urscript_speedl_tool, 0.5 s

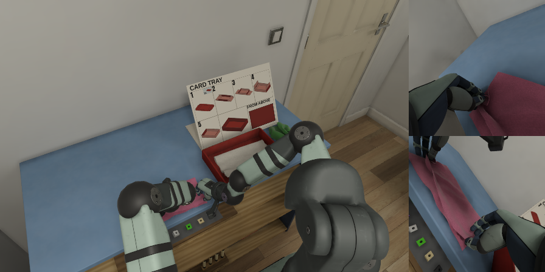R -6 888 565, -14 98 15, -64 -21 74, 16, tips 13 25 105, 18 53 105, 4 53 106, -11 54 102. L -217 889 483, -8 97 25, 98 4 18, 0, tips 14 -40 103, 18 -44 105, 4 -44 104, -11 -39 102. Base. Camera 911, 0 71 71, 100 0 0

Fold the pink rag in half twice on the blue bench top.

speedl(in_tool([0.000, -0.007, -0.006, 0.05, 0.00, 0.00]), a=5) # right
rq_move(148) # right
set_thumb([0.000, -0.017, 0.000]) # right
set_index([0.000, 0.017, -0.001]) # right
set_middle([0.000, 0.017, 0.000]) # right
set_ring([0.000, 0.017, 0.000]) # right
speedl(in_tool([0.000, 0.000, 0.000, 0.00, 0.00, 0.00]), a=5) # left
rq_move(255) # left
set_thumb([0.000, 0.000, 0.000]) # left
set_index([0.000, 0.000, 0.000]) # left
set_middle([0.000, 0.000, 0.000]) # left
set_ring([0.000, 0.000, 0.000]) # left
set_base([0.000, 0.000, 0.000])
